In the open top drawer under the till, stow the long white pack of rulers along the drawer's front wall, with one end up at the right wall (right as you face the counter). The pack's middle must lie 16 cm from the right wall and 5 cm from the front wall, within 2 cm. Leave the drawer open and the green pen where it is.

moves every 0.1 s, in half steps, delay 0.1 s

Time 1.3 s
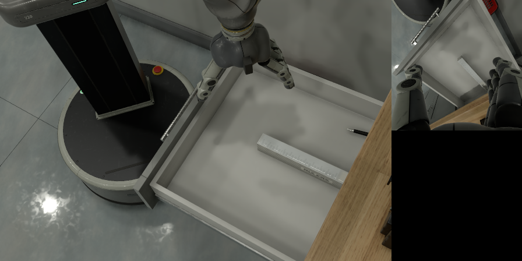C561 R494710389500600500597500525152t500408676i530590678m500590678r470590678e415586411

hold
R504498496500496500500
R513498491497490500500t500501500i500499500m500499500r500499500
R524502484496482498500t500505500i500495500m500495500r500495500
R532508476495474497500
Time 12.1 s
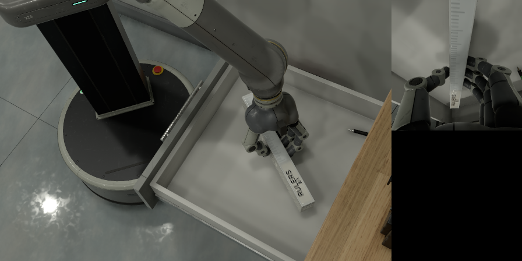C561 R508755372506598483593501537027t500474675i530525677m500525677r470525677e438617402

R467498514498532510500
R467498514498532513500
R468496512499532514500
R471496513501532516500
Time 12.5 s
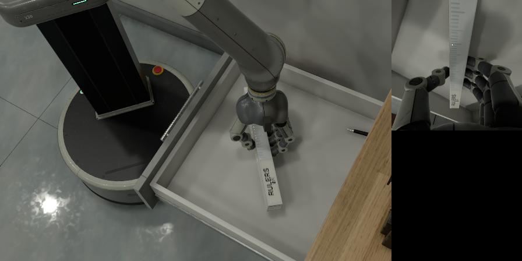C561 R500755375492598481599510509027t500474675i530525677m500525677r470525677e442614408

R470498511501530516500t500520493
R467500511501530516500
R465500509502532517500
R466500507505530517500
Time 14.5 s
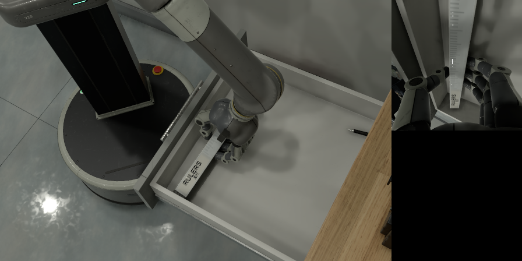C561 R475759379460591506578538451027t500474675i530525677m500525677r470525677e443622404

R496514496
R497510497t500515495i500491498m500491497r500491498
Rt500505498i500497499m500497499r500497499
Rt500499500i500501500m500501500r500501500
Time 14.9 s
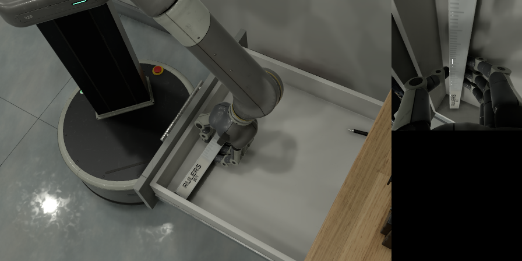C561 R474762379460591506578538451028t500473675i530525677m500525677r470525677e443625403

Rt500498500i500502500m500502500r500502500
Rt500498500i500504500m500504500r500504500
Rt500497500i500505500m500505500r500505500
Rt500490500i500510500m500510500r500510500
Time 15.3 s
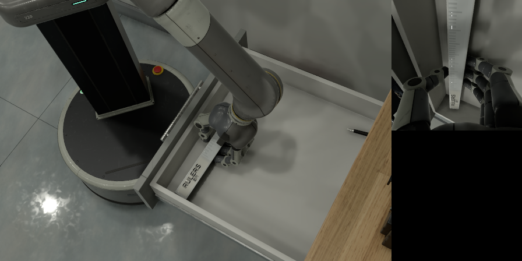C561 R474762379460591506578538451035t500470675i530528677m500528677r470528677e443625403

Rt500488500i500509500m500509500
hold
Rt500496500i500506501
R500500500r500502501
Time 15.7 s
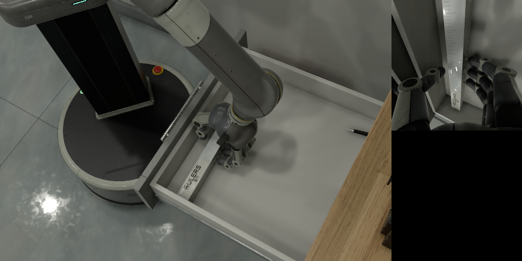C561 R474762379460591506578538451053t500460675i530534677m500536678r470536677e443625403

R500490500i500505502
R503478500i500506502
R504456496t500501500i500502500
R507436493i500499500
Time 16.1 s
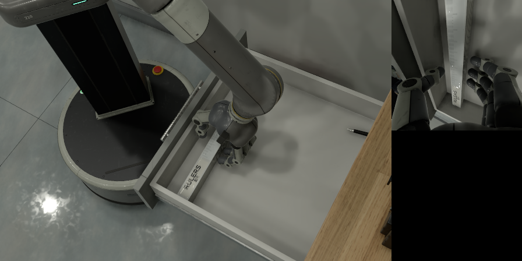C561 R474759379460591506579538451054t500460675i530539679m500537678r470538678e443623403

R513420488
R516412488i500498500
R521412487
R522418488
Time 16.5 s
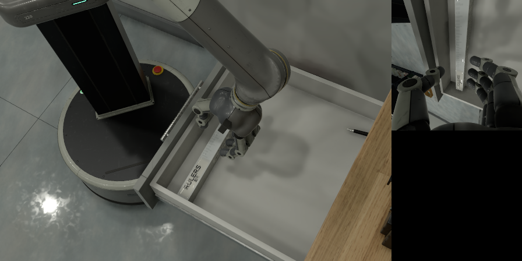C561 R478740376460592506579537451053t500460675i530538678m500537678r470538678e440613406

R516436491
R510454493
R504476496
hold
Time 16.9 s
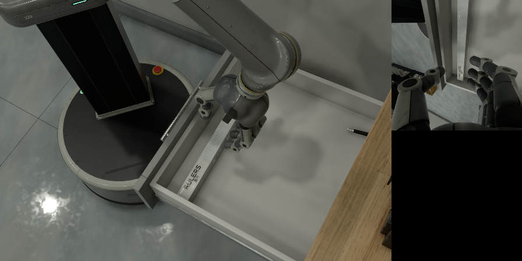C561 R481727374460592506579537451053t500461675i530537678m500537678r470538678e438608409

hold
hold
hold
R500502500
hold
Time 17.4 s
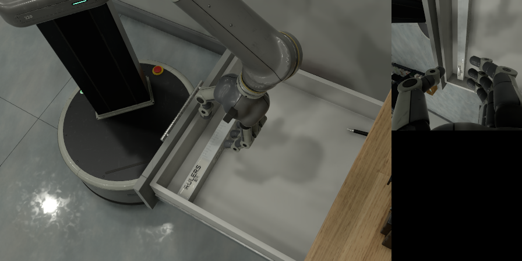C561 R481727374460591506578538451053t500461675i530537678m500537678r470538678e438608409

hold
hold
hold
hold
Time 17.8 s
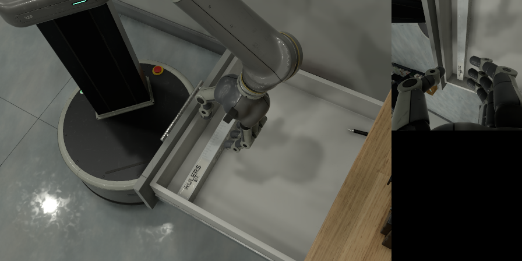C561 R481728374460591506578538451053t500461675i530537678m500537678r470538678e438608409

hold
hold
hold
hold
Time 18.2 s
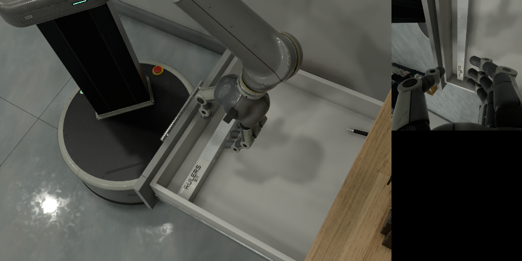C561 R481728374460591506578538451053t500461675i530537678m500537678r470538678e438608409

done
